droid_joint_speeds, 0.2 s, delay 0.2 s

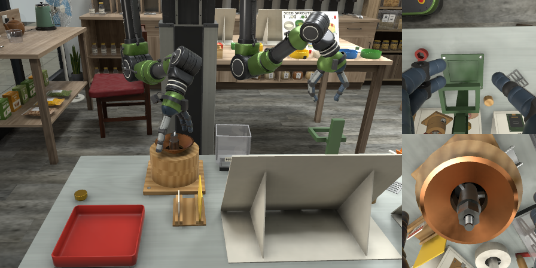R joints -32 1 110 -35 -91 -123, 459 -57 888, -1 0 -100, -85 52 0, 126, tips 0 -83 141, 12 82 143, -12 81 143. L joints 32 -4 133 -30 -99 -143, 345 453 983, 0 0 -100, 13 99 0, 55, tips 0 37 145, 12 -35 146, -12 -36 146. Torso joints 656. Base. Camera 1419 -36 1356, -90 6 -43, 6 100 1

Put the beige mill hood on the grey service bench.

[0.00, 0.00, -0.06, 0.00, 0.05, 0.03, 0.00, 0.000, 0.005, 0.000, 0.000, -0.005, 0.000, 0.000, 0.000, 0.000, 0.00, 0.00, 0.00, 0.00, 0.00, 0.00, 0.56, 0.000, 0.000, 0.000, 0.000, 0.000, 0.000, 0.000, 0.000, 0.000, 0.000, 0.000, 0.000, 0.00]
